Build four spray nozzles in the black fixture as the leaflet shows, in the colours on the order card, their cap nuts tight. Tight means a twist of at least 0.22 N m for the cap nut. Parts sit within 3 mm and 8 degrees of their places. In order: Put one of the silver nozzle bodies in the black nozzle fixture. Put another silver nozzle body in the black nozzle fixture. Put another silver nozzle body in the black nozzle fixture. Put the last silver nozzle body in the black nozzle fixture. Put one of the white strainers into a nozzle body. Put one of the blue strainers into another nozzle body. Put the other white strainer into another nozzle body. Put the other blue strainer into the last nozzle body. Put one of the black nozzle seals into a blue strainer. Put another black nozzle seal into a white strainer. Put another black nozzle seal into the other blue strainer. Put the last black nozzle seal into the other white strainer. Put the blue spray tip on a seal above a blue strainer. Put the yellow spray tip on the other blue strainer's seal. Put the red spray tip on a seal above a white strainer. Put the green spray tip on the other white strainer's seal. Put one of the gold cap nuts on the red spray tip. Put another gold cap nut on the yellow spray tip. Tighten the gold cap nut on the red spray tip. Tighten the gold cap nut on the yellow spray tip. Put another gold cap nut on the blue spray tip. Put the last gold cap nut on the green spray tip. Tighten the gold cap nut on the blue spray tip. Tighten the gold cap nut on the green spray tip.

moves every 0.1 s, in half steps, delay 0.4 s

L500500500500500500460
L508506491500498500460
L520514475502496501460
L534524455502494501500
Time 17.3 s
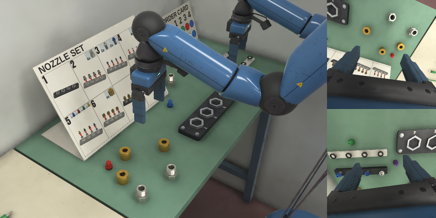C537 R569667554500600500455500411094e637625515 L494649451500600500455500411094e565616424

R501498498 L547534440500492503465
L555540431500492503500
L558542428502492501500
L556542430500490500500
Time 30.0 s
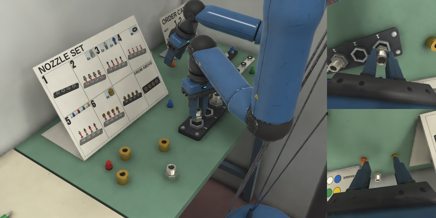C537 R508679568469592526436500423052e598624519 L530683489500600500411500455023e560627415

R458506557512512511500
R475504534508508507500
R489502512
hold
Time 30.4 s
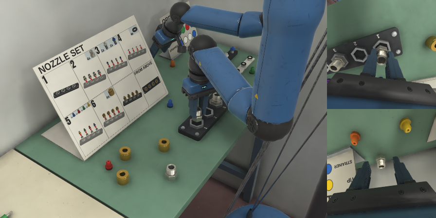C537 R494682586464584539426500433052e585618527 L530683489500600500411500455023e560627415

hold
R500498500
hold
hold
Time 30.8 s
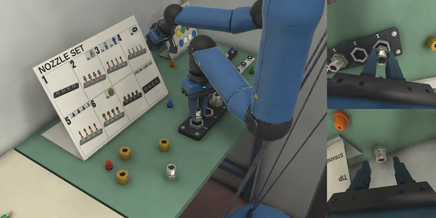C537 R491682591463582543424500435052e582616529 L530683489500600500411500455023e560627415

hold
hold
R495508506 L501500498500494500500
R491518511 L500500497500488500500
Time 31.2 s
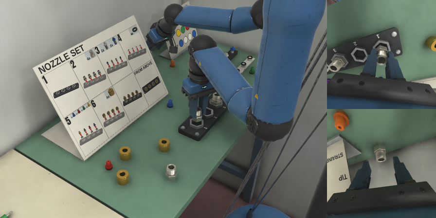C537 R491682591463582543424500435052e582616529 L530683489500600500411500455023e560627415

R491522511 L498504499500486500500
R492524512 L498508499500486500500
R491522513 L500512500
R492520509 L500516500
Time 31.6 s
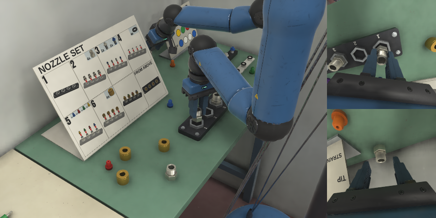C537 R490684592463582543424500435052e579615530 L530683489500600500413500451023e560627415

R496510505 L500518500
L501516498
L500510500
L500502500
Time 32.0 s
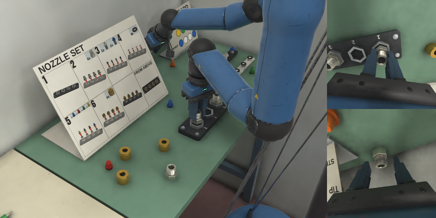C537 R488690595463582543424500435052e575611534 L530686489500600500416500445023e560627415

hold
hold
hold
L500498500
R500500500
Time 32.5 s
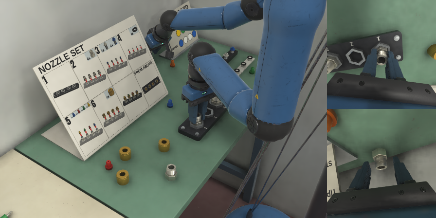C537 R488690595463582543424500435052e574611534 L530688489500600500416500446023e560627415

hold
hold
R500500500500500500466 L500500500500500500528
hold
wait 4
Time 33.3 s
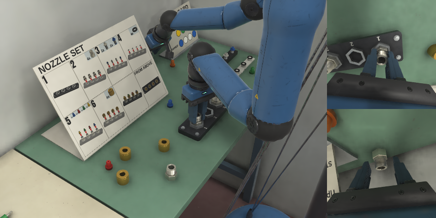C537 R488690595463582543424500435052e574611534 L530688489500600500416500446023e560627415

hold
hold
R501498498 L500498500
R503480497 L500480500
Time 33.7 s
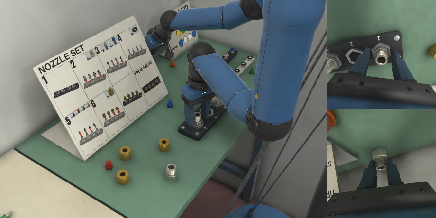C537 R487690595463582543424500435024e574611534 L530688489500600500416500446051e560627415

R505458494 L500454500
R523446477502498501500 L496432489500498500500
R545448457500496500500 L493422475
R563464441501494498500 L482450447499496502500
R571486432502492501500 L468494416499494502500
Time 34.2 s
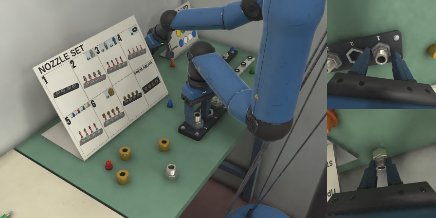C537 R488687594463582543424500435024e577613532 L529685489500600500416500446051e560627415

R573500429502492501500 L460520401500494500500
R573504429500492500500 L458526399500494500500
R573504429500492500500 L458528399499494502500
R573504429500492500500 L460528401499494502500
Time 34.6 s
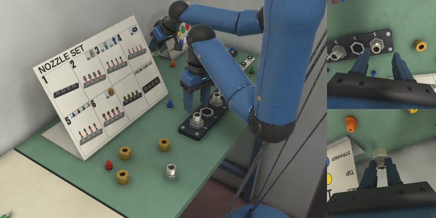C537 R499678584461582542426500432024e595623522 L526673481500600500418500443051e565626409

R575504430500492500500 L461526402499492502500
R576506429500492500500 L461526402499492502500
R573504429500492500500 L466522417
R573504429500492500500 L476518439499496502500
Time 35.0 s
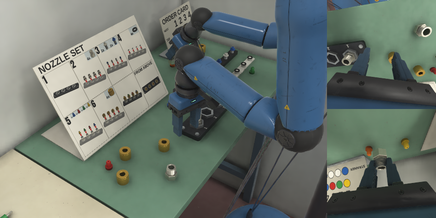C537 R515678569459582540431500428024e615627511 L517678458500600501420501440051e577623405

R573504429500492500500 L486510464
R573504429500492500500
R572502430500490500500 L500502497
R572504433500492500500
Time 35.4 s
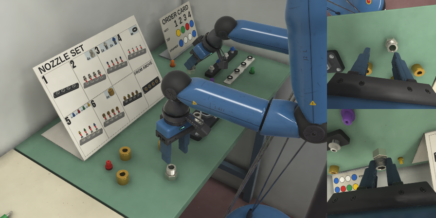C537 R532679553456582537435500424024e635625504 L509683440500600501423501436051e584623412

R560502444500494500500
R541502459500494500500
R521502479
hold
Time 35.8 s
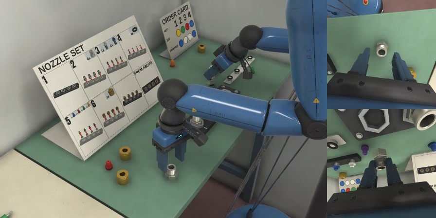C537 R548680537454582535440500420024e655619504 L508684436500600501424500435051e585623412

hold
R500498500
hold
R501506498500498500500 L500512500
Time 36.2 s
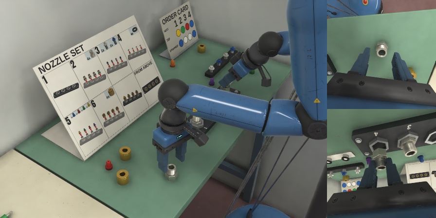C537 R556680530453582533443500418024e662616508 L508684436500600500424500435051e585623412

R498514499 L500526500
R498516499498498499500 L498532499
R498514499 L500532497
R500514500 L501522498
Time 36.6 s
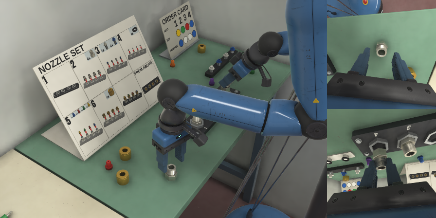C537 R556681530453582533443500418024e662616508 L508685436500600500424500435051e584623412

R501514498
R501510498 L500500500
hold
L500500500498500499500
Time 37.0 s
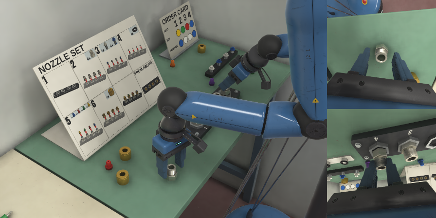C537 R556684530453582532444500417024e661617507 L508692436500600500424500435051e584623413

hold
hold
R500502500500500500516 L500498500500500500466
hold
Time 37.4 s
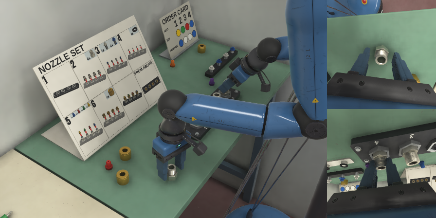C537 R556686530453582532444500417024e661617508 L508692436500600500424500435051e584623413

L500500500
hold
hold
hold
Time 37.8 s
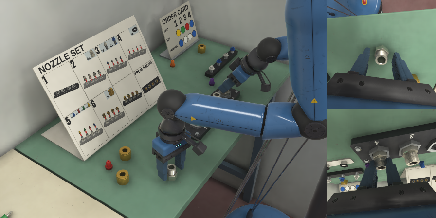C537 R556686530453582532444500417024e661617508 L508692436500600500424500435051e584623413

R500496500 L500498500
R500480500 L502480501
R500462500 L502454504
R499440507497500497500 L507432517500498500504
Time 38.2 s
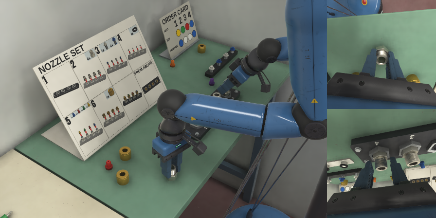C537 R556686530453582532444500417040e661617507 L508692436500600500424500435025e584623413

R498426517495500493500 L516420533500496500500
R493450539491500486500 L528430554500492500500
R487488563486502477500 L536448574500488500500
R486512576481502473500 L540470588501488498500
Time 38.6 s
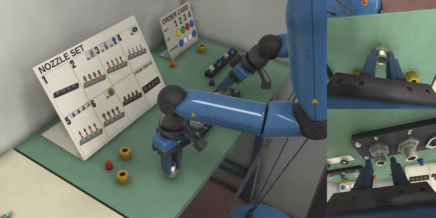C537 R556680530453582532444500417040e662616506 L508685437500600500424500435025e584623411

R485524577480500472500 L542488595501488498500
R485528577480500472500 L543498599501486498500
R488526577483500471500 L546500599501486498500
R489524576483502471500 L547500598501486498500
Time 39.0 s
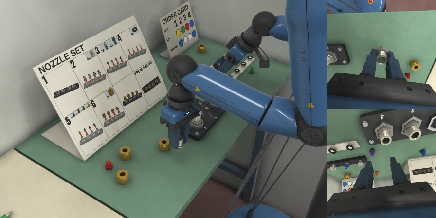C537 R554672540464590525443500418040e646622498 L515672450499600499429499430025e579623404

R490524571481502473500 L547498598501486498500
R494518558486500477500 L546498599501486498500
R496510541490500484500 L546502596501486498500
R497504521 L542520588501486498500
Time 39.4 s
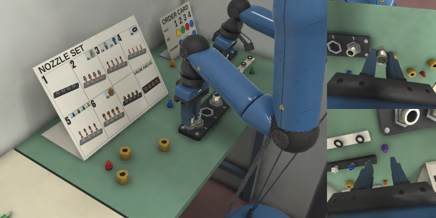C537 R551678557485598510444500417040e622627507 L525671472500600499436499423025e566625407

R500500506500500497500 L538542578501488498500
R501500498 L526550552503492500500
L513548522
L503532505
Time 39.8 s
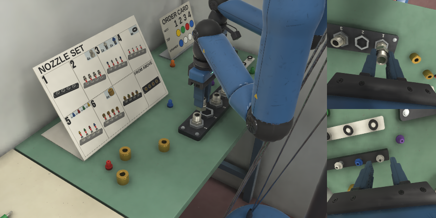C537 R549682569500600500443500418040e610626517 L534672493500600499444499417025e558627420

hold
hold
hold
hold
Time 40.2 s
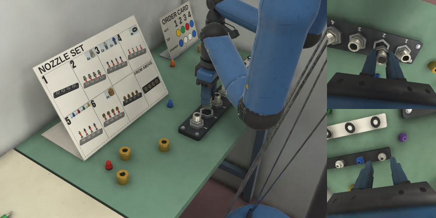C537 R549682569500600500443500418040e610626517 L539682502500600500448500414025e557627424

hold
hold
R503500497
hold
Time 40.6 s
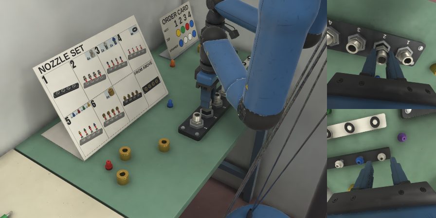C537 R549682569500600500443500418040e610626517 L539683502500600500448500414025e557627424

hold
hold
R501514498 L502510501
R503528497 L502522501
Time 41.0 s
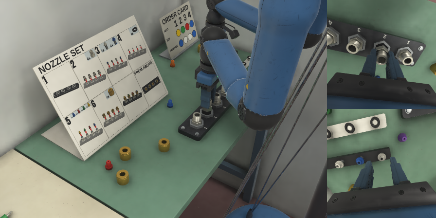C537 R550682569500600500443500418040e610626517 L539683502500600500448500414025e557627424

R503532497 L500524500
R501526498 L500520500500498500500
R500514500 L501512498
R500504500
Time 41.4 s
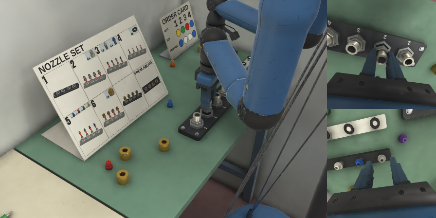C537 R550685568500600500443500418040e611626517 L539685502500600500448500414025e557627424

R500500500
hold
R500500500500500500467 L500502500500500500515
hold
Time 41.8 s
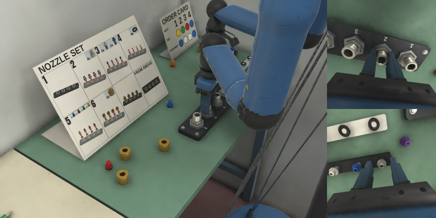C537 R550689568500600500443500418040e611626517 L539688502500600500449500414025e557627424

R500498500
hold
hold
hold
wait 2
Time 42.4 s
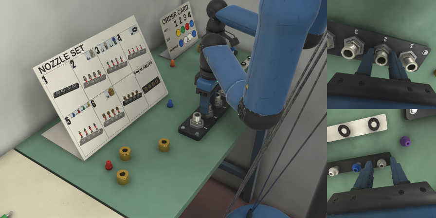C537 R550689568500600500443500418031e611626517 L539688502500600500449500414040e557627424

R500496500 L500494500
R500476497 L500476500
R500454494 L498454499
R497436479 L490434496500504500500
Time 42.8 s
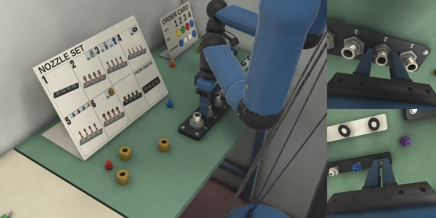C537 R550689568500600500443500418011e611626517 L539688502500600500449500414040e557627424

R492426458 L476424494498508499500
R487442433 L447440488497518500500
R486468413 L421466481499526502500
R484488400 L407484479500530500500
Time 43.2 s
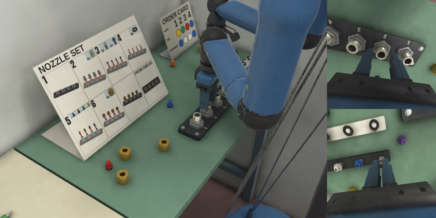C537 R550680566500600500443500418011e612626516 L538679502500600500448500415040e557627424

R482498396 L402494478500532500500
R482502396 L399498478500532500500
R484504398 L399498478499532502500
R482502399 L402498478499532502500
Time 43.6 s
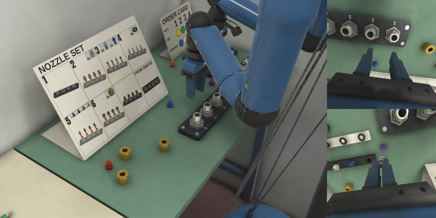C537 R547671548500600501443501418011e616627511 L523670498500600500434500425040e555627427

R482502399 L407498479500530503500
R484502398 L424500484500524503500
R484504400 L447500488499516502500
R486502419 L474500493500508500500
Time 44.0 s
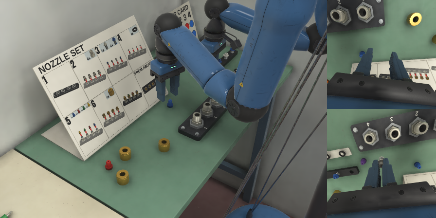C537 R543672526500600501443501418011e619627509 L501669493501600499418500443040e549626432

R491502444 L491500498
R495502472
L502498501
hold
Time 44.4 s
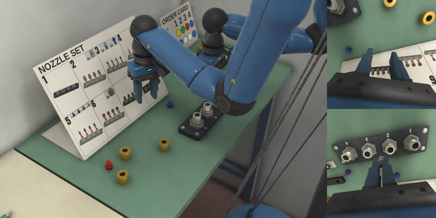C537 R539672505500600501443501418011e618627509 L489669490501600500411500454040e544625435

hold
R501510498
R503520500
R503526500
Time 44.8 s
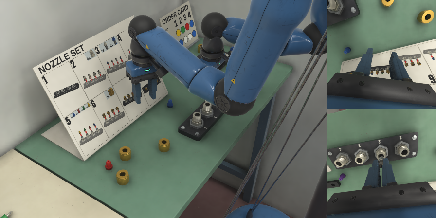C537 R539672502500600500443500418011e617627509 L489669490500600500411500454040e544625435

R500528500
R500530500
R500530500
R500518500
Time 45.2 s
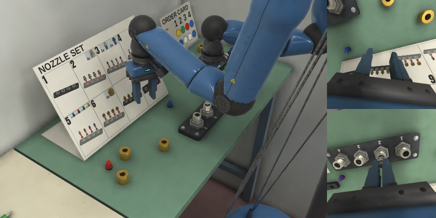C537 R539676502500600500443500418011e618627509 L489669490500600500411500454040e544625435

hold
hold
R500502500499500502529
hold
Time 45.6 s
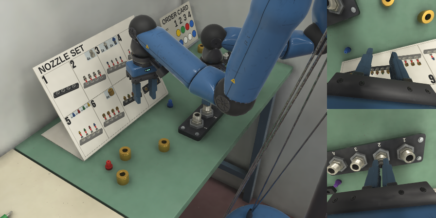C537 R539682502500600500443500418011e618627509 L489669490500600500411500454040e544625435

hold
hold
hold
hold
hold
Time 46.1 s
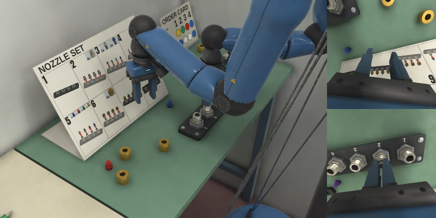C537 R539682502500600499443499418011e619627509 L489669490500600500411500454040e544625435

hold
R503486500
R502466501
R504460520
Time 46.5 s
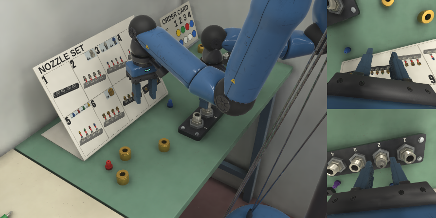C537 R539682502500600499443499418040e619627509 L489669490500600500411500454040e544625435

R512468553
R521486579
R524502593
R525510596
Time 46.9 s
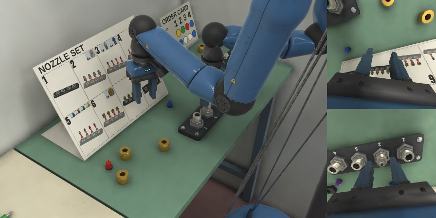C537 R539677503499600499443499418040e619627509 L489669490500600500411500454040e544625435

R525512596
R525512599
R525512599
R523512598
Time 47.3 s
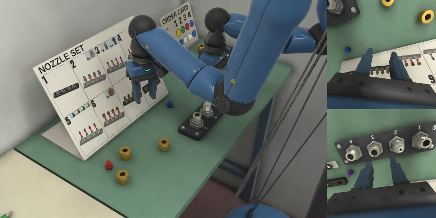C537 R544675520499600499443499418040e622627509 L489669490500600500411500454040e544625435

R525510599
R525510599
R525512599
R523512598
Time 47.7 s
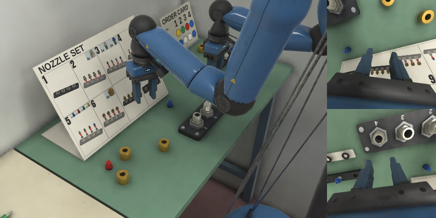C537 R549678542499600499443499418040e621627509 L489669490500600500411500454040e544625435

R523512598
R521510585
R515506564
R508502539
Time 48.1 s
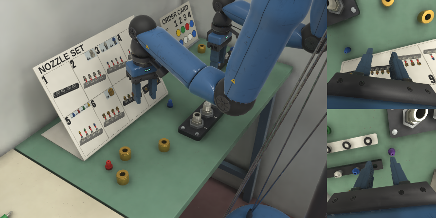C537 R554680563499600499443499418040e615627513 L489669490500600500411500454040e544625435

R505502515
hold
hold
hold
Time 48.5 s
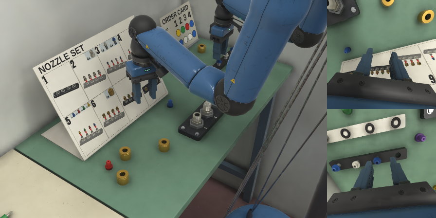C537 R558682580500600499443499418040e610626520 L489669490500600500411500454040e544625435

hold
R499512502
R499526502
R500532500
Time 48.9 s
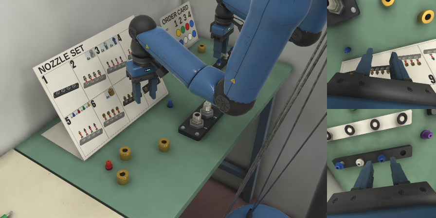C537 R559682580500600500443499418040e610626520 L489669490500600500411500454040e544625435

R501528498
R500516500
hold
hold
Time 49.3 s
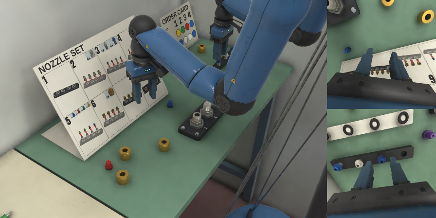C537 R558686581500600499443499418040e610626520 L489669490500600500411500454040e544625435

hold
R501500498501502498468
hold
R498498499500500500500
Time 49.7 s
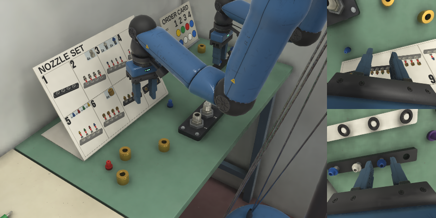C537 R558689581500600500443500418040e610626520 L489669490500600500411500454040e544625435

hold
R500500500
hold
hold
hold
